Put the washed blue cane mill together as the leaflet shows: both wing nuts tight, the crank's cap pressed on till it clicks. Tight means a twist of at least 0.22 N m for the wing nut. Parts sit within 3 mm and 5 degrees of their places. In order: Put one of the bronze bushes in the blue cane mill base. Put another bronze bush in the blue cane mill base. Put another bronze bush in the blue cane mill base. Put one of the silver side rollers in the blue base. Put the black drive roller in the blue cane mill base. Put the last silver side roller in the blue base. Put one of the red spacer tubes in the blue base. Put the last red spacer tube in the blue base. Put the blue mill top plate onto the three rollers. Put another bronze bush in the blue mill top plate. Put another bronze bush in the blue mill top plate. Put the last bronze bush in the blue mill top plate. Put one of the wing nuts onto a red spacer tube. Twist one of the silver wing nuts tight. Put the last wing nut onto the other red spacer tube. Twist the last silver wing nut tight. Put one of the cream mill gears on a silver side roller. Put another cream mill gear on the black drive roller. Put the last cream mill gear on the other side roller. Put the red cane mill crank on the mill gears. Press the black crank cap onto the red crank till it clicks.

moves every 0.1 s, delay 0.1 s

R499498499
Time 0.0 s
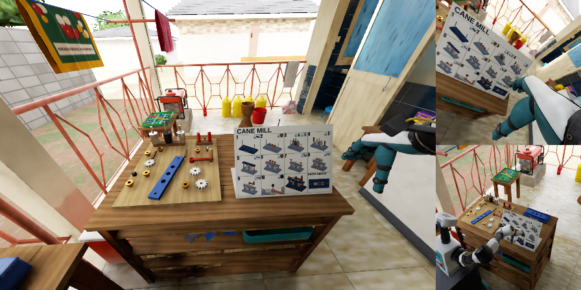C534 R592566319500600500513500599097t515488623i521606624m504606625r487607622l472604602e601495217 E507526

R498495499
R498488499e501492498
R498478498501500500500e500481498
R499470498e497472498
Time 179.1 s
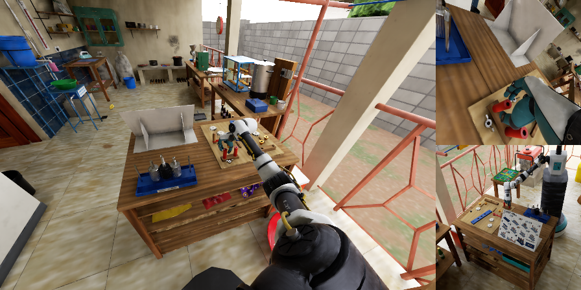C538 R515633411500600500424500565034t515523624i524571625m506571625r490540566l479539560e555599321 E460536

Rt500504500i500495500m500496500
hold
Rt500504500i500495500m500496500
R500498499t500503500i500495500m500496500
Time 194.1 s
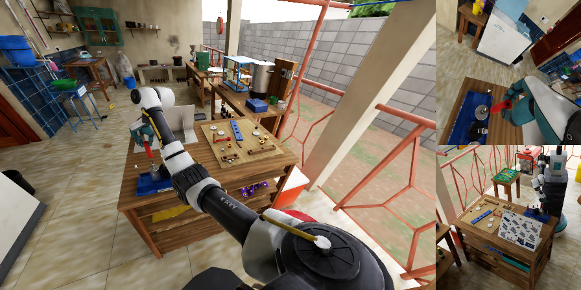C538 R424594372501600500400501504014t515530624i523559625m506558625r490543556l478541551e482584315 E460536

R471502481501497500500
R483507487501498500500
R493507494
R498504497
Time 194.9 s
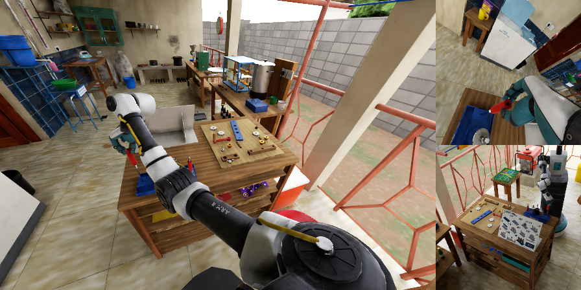C538 R411597364500600501400500498014t515530624i523559625m506558625r490543556l478541551e475583309 E460536

R502506500
R501507499
R500512498
R500518498
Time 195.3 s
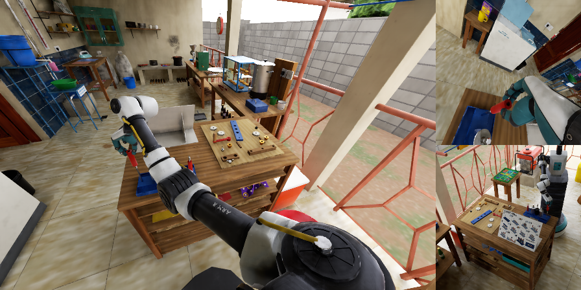C538 R411600365498600499400498498014t515530624i523559625m506558625r490543556l478541551e476584309 E460536

R500525498
R500530498
R500534498
R500534498
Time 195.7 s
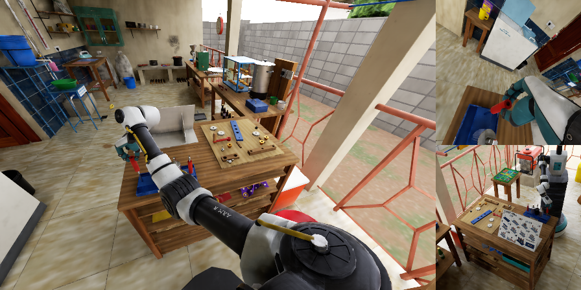C538 R411610364498600499400498498014t515530624i523559625m506558625r490543556l478541551e478589307 E460536

R500532498
R500529498
R500523498
R500516498
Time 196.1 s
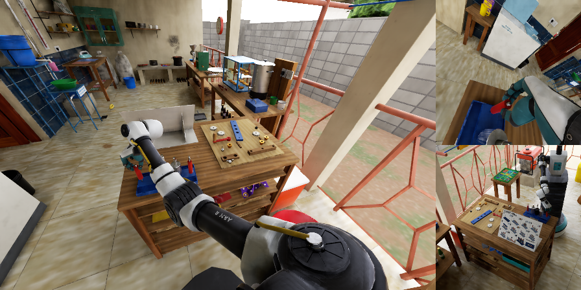C538 R411623364498600499400498498014t515530624i523559625m506558625r490543556l478541551e479594305 E460536

R500507498
hold
hold
hold
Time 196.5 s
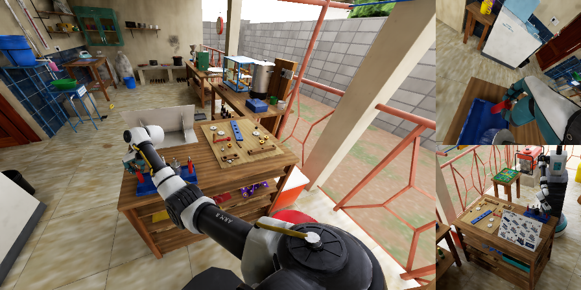C538 R411628364498600499400498498014t514530624i523559625m506558625r490543556l478541551e480596305 E460536

R500498498t500506499i500496499m500498499
Rt501500500i500499500m500499500
Rt500498500i500502500m500502500
Rt500496500i500504500m500504500
Rt500495500i500509500m500510500r500499502l500499501
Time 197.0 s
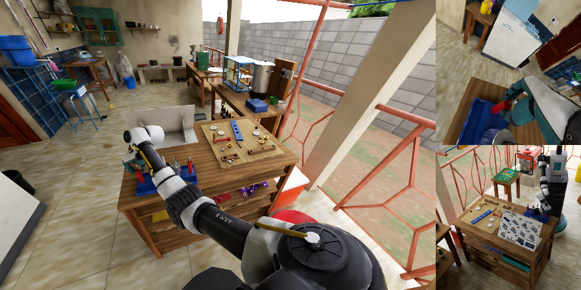C538 R411628364498600499400498498017t514528624i524560626m506559625r490543556l478541551e480596305 E460536

Rt501495500r500496503l501497503
Rt501499500r500499505l501498505
Rr500499504
R500494499r500501505
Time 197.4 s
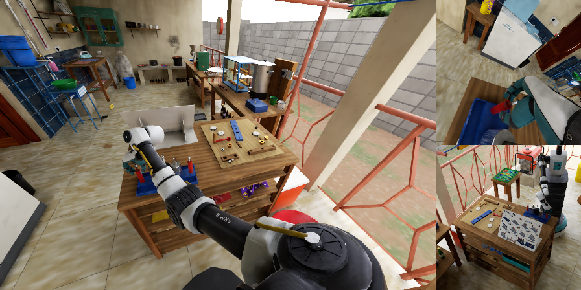C538 R411628364498600499400498498031t515523624i524568626m506568625r490540559l479539554e480596305 E460536

R500485499r500499505l500501503
R500477499
R500474499r500500502l500500503
R500474498r500500501
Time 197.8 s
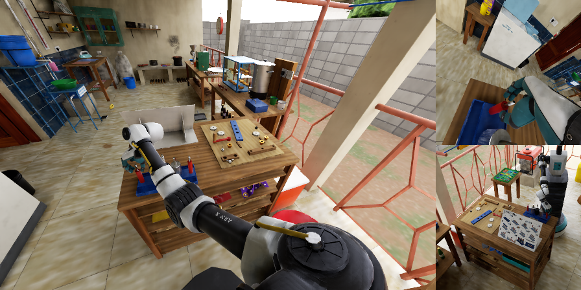C538 R411624364498600499400498498030t515524624i524569626m506569625r490540565l478540558e479595305 E460536

R500474498
R505475499
R514477500500501500500
R527479502500503499500
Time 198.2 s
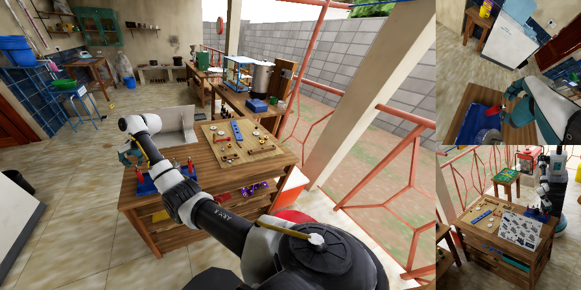C538 R411614364498600499400498498030t515524624i524569626m506569625r490540566l478539559e478592307 E460536

R540479504500504499500
R550478506500505500500
R555481506500505500500
R557484507500505499500
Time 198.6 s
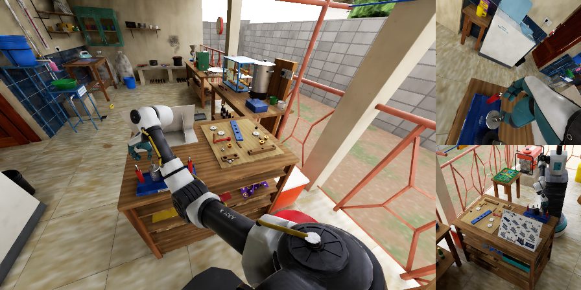C538 R425606366498600499400498503030t515524624i524569626m506569625r490540566l478539559e485597309 E460536

R557489509499504499500
R557495512499503499500
R557501513499502500500
R557505514500502500500
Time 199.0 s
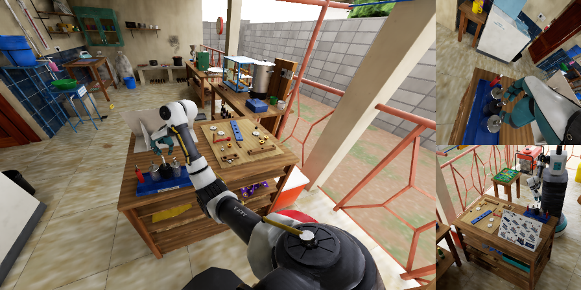C538 R448602370499600499400499509030t515524624i524569626m506569625r490540566l478539559e502603316 E460536

R557508515
R556510516
R555513517
R553514517
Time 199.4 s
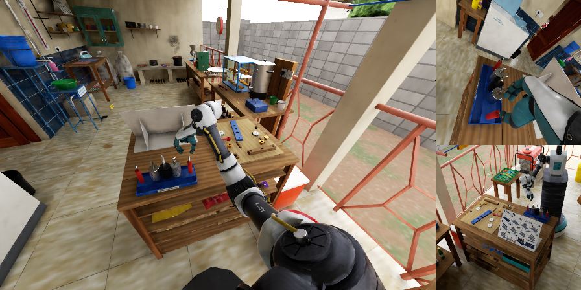C538 R470606376499600500401499511030t515524624i524569626m506569625r490540566l478539559e528604322 E460536

R551515517
R545513515
R536511511500499499500
R523507507
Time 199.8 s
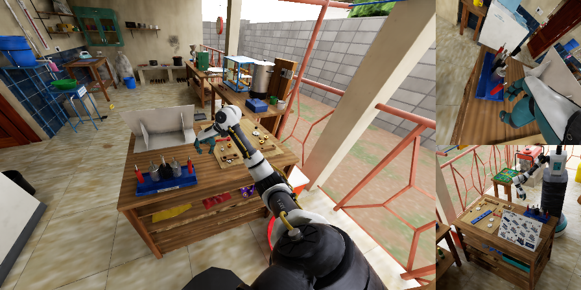C538 R490612383499600499401499511030t515524624i524569626m506569625r490540566l478539559e551600323 E460536

hold
R502499500
hold
hold
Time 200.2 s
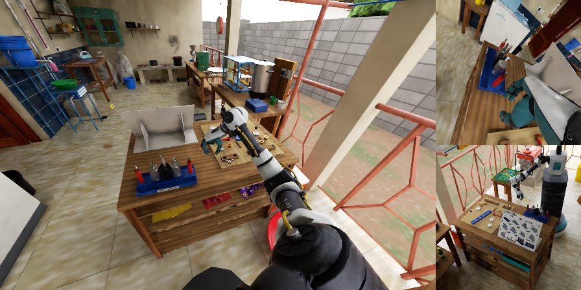C538 R496614385499600499400499510030t515524624i524569626m506569625r490540566l478539559e556597322 E460536

hold
hold
R500499499
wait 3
Ri500502500
Rt500492502i500511502m500506501r500500503l501499501
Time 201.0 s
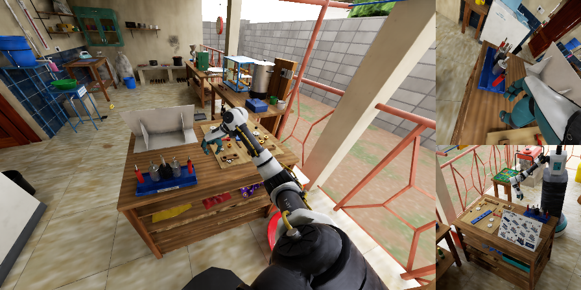C538 R496614386499600499400500510030t515524624i524569626m506569625r490540566l478539559e556597322 E460536

Rt500479502i499522502m500518502r499502527l501497515
Rt500469500i498531499m499525502r496528551l499510538
Rt500472497i497523497m498526500r496552551l495542547
Ri498515496m498521498r498563528l492565528
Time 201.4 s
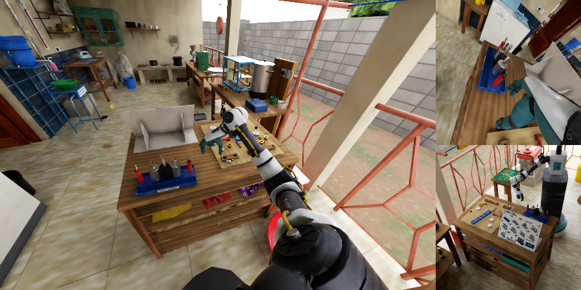C538 R496614385499600499400500510078t515500626i522596627m505589627r488551607l479540587e556597322 E460536

Rt500492498i499506498m499513498r501536508l492555505
Rr501517498l498528493
Rr500508498l500509495
Rr500507498
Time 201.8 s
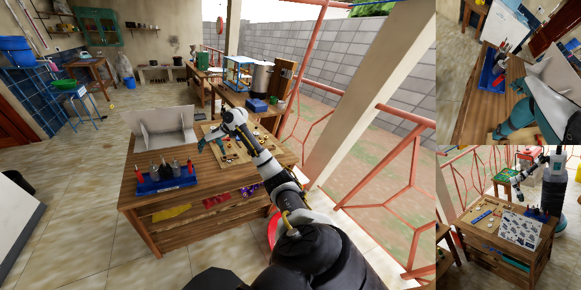C538 R496614385499600499400500510097t515488623i521606624m504606625r488601623l471602604e556597322 E460536

B501498501
B504491504
B507481508
B511471512
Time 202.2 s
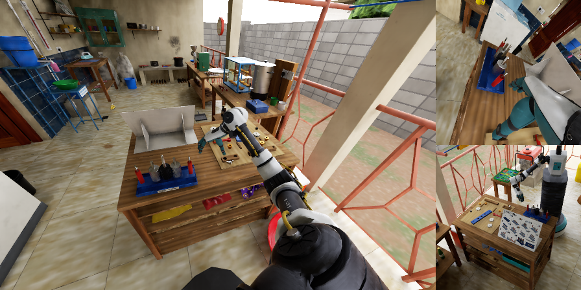C538 R497614386500600500400500510097t515488623i521606624m504606625r488607621l472601604e557598323 E460536

B515463515
B519455519
B522448522
B524443525
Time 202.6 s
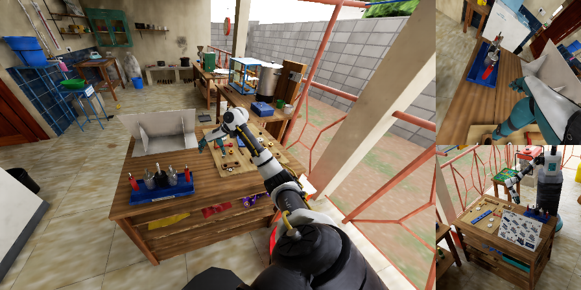C538 R497614386499600499400499510097t515488623i521606624m504606625r488607621l472601604e556597320 E460536

B525440526
R499498499 B526438527
B526437527
B526439526
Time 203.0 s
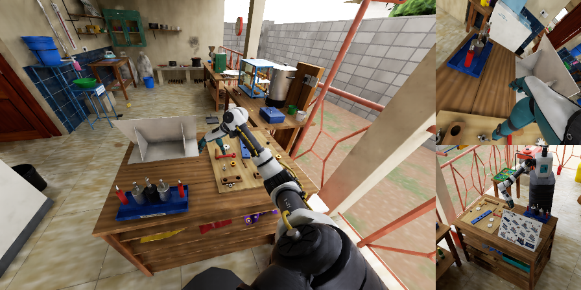C538 R496614386499600499400499510097t515488623i521606624m504606625r488607621l472601604e555597319 E460536

B525442525
B522447523
B519452520
B517459517
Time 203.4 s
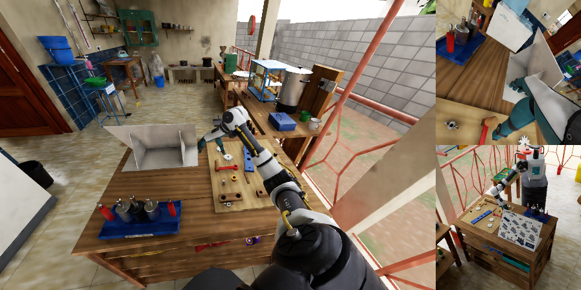C538 R496614385499600499400500510097t515488623i521606624m504606625r488607621l472601604e555597318 E460536

B513468514
B509476510
B505487506
hold
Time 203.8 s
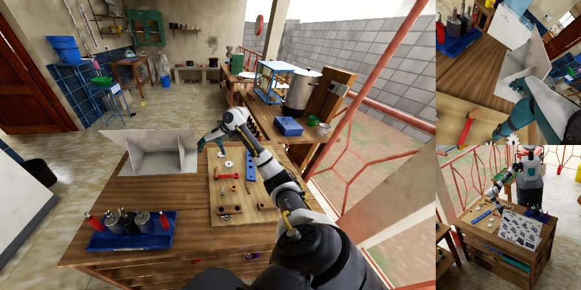C538 R496614385499600499400500510097t515488623i521606624m504606625r488607621l472601604e555597320 E460536

hold
hold
hold
hold
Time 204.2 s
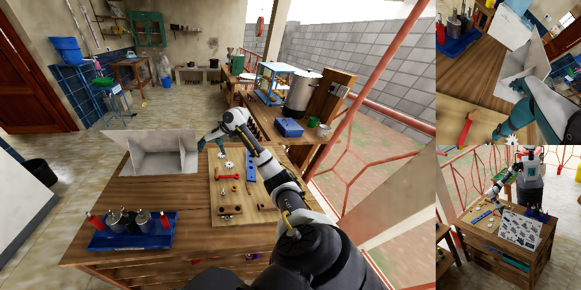C538 R496614386500600500400500510097t515488623i521606624m504606625r488607621l472601604e557597323 E460536

R512504504t500509502i500486502m500491500r500490500l500491504
R523509506500501500500t500512502i500483502m500488500r500487500l500489505
R536514509500502500500t500515501i500486501m500488500r500488500l500490504
R543517512501502500500t500511500i500492500m500488500r500488500
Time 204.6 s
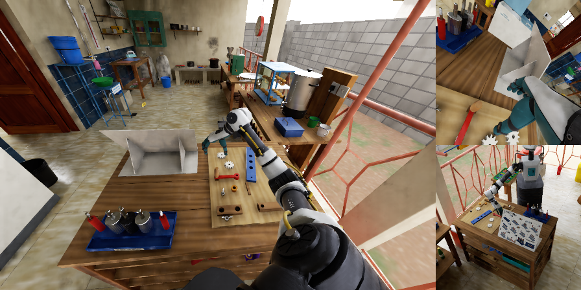C538 R502617387500600499401500510082t515497625i521591626m504597625r488596621l473591609e560596322 E460536

R548520514501502500500t500508500i500498500m500495500r500494500
R548521515t500504500i500498500m500495500r500495500
R547520515500501499500m500500499r500498500
R547520515500501499500t500506500i500497500m500498500
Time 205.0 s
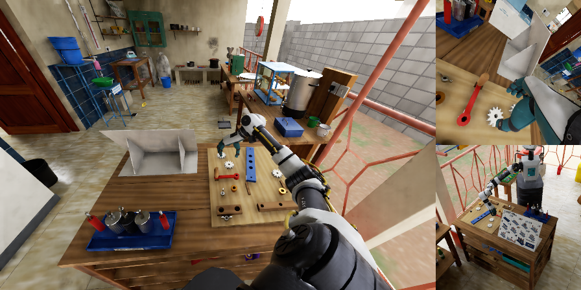C538 R521626394499600500401499513067t515507625i521587626m504589625r488588621l473589609e572589320 E460536

R548520514t500501500i500501500
R548520514500501500500t500506500i500498500m500497500
R547519514501502500500t500498499i500501499m500499500
R544519514
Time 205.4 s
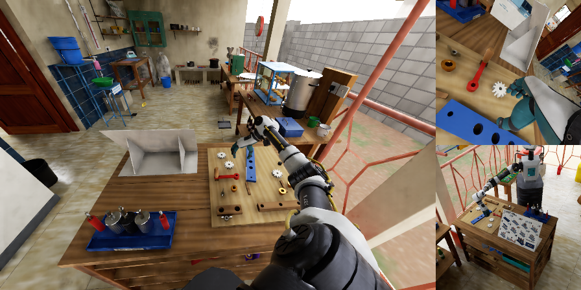C538 R540634400499600499401500514061t515511625i521586626m504586625r488587621l473589609e573586320 E460536

R536515511t500496500i500501500
R525511506500500499500
R513504501
R504500498
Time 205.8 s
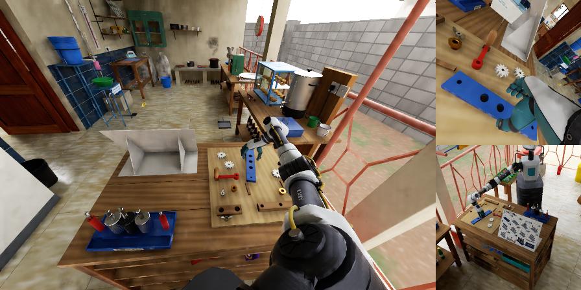C538 R553641404499600500401499515065t515507625i521587626m504586625r488587621l473589609e566584325 E460536

hold
hold
hold
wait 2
R498497496
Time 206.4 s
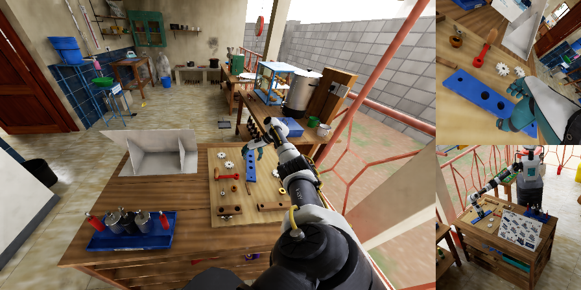C538 R554641405500600500401500515065t515507625i521586626m504586625r488587621l473589609e565584326 E460536

hold
hold
R500497497500500500500
hold
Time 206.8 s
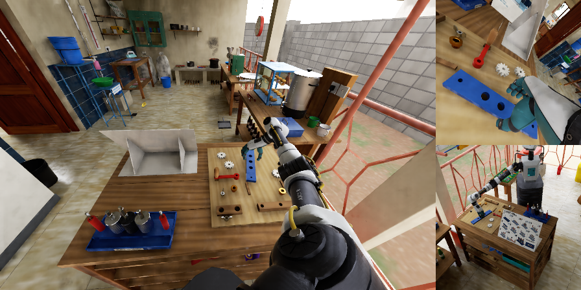C538 R553641404500600500401500515065t515507625i521586626m504587625r488587621l473589609e566584325 E460536

R499499497
R499504496
R499509496
R499514496
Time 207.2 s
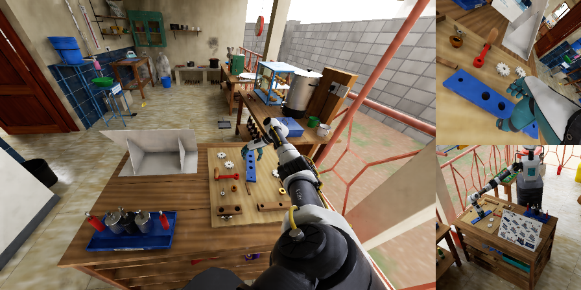C538 R554642404500600500401500515065t515507625i521586626m504587625r488587621l473589609e565585326 E460536

R499514496
R499509497
R499502497
hold
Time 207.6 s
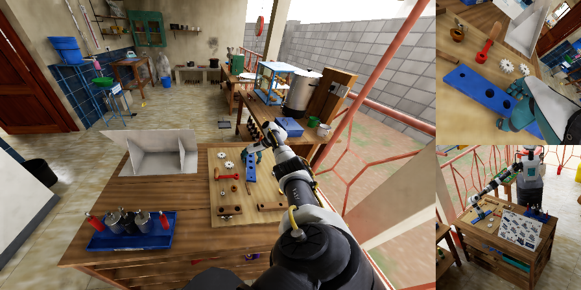C538 R554648404500600500401500515065t515507625i521586626m504587625r488587621l473589609e562585326 E460536

Rt500504500i500496500m500495500r500495500l500495500
hold
Ri500496500m500495500r500495500l500495500
Rt500504500i500495500m500495500r500495500l500496500
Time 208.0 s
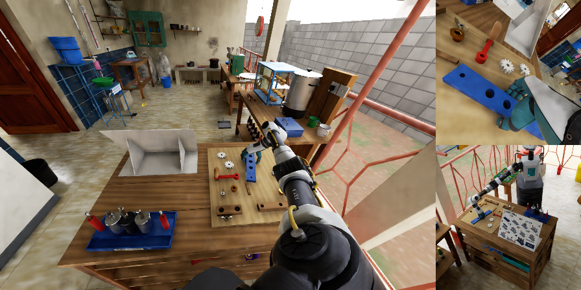C538 R553648404500600500401500515058t515510625i521583626m504582625r488583621l473584609e562586327 E460536

Rm500495500r500495500l500495500
Rt500504500i500495500m500495500r500495500l500495500
Rt500504500i500495500m500495500r500495500l500496500
Rt500504500i500494500m499500500r500495500l500495500
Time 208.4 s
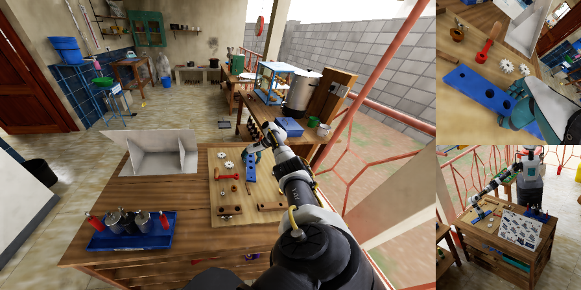C538 R553648404500600500401500515049t515514625i521578626m504578625r488577622l473578609e562586327 E460536

Rt500501500i500499500m500499500r499500500
Rt501514498i500494499m500497499r500499500l500497500
Rt502527494i500488497m500493498r500497499
Rt503535490i500482496m500490497r501495499
hold
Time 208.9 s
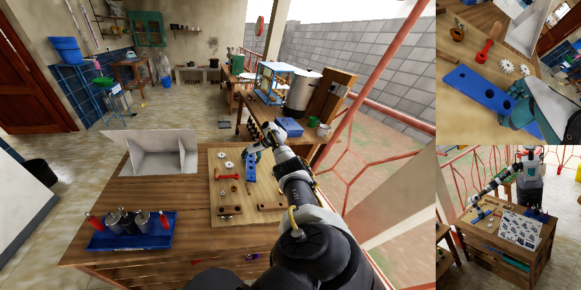C538 R553648404500600500401500515045t515517624i521576625m504577625r487577622l473574609e562586327 E460536

Rt502534490i500480495m501488497l500498500
R499495497
R499491497l500498500
R497484497501502500500i499480496
R491476497501505500500
R481470496500509500500
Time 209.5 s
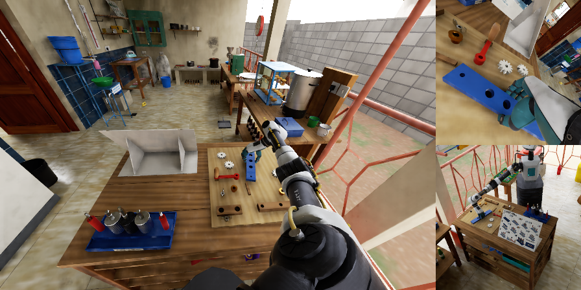C538 R553645404500600500401500517044t516517624i521576625m504576625r488576621l472572609e564586325 E460536

R471463497500512500500
R464460497500515500500
R460459497501516500500
R459461496500517501500
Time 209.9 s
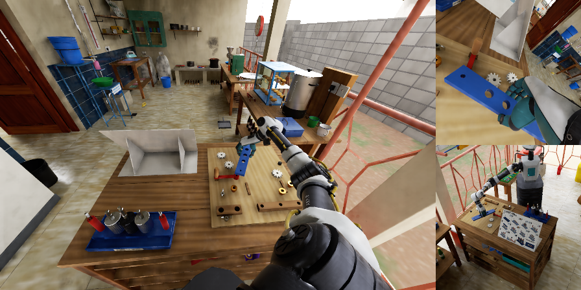C538 R541632403501600500406501533044t516517625i521576626m504576625r488576621l472572609e575585319 E460536

R459462497500517501500
R459462498500518501500
R459462498500518500500
R461463498500517500500
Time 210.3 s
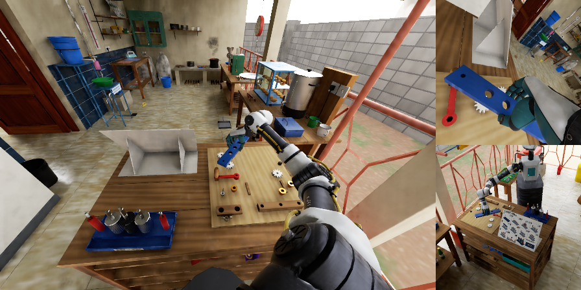C538 R525619403501600500416501555044t516517625i521576626m504576625r488576621l472572609e576585319 E460536

R462464498500517500500
R468468498500515500500
R476474499500512500500
R485483499500507500500
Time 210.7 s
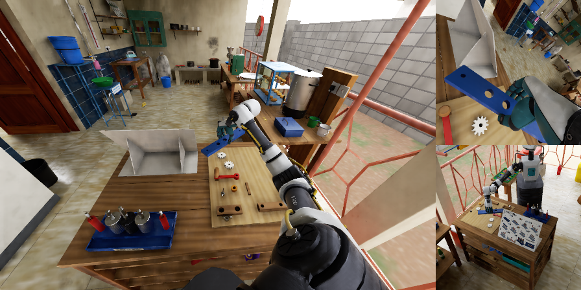C538 R512606403501600499430501572044t516517625i521576626m504576625r488576621l472572609e563592322 E460536

R493490498
R499495498501501500500
hold
hold
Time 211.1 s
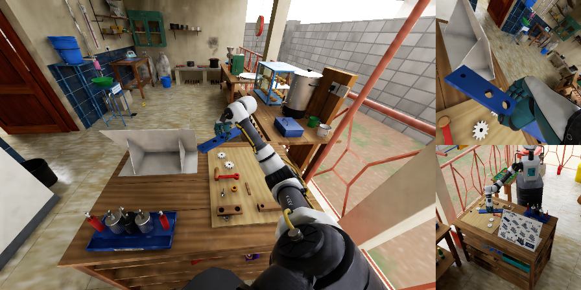C538 R509604403500600500434501575044t516517625i521576626m504576625r488576621l472572609e557594324 E460536

R499496498
hold
R499496499
R500497499
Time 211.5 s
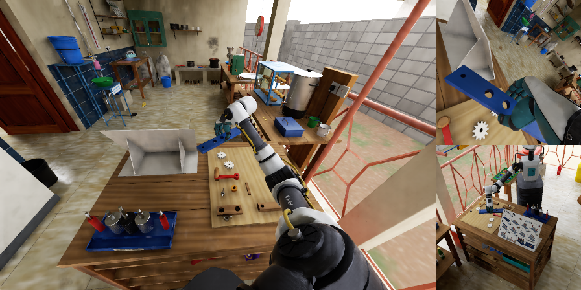C538 R509604403500600500434501575044t516517625i521576626m504576625r488576621l472572609e557594324 E460536

R500497499
hold
hold
hold
B498502501
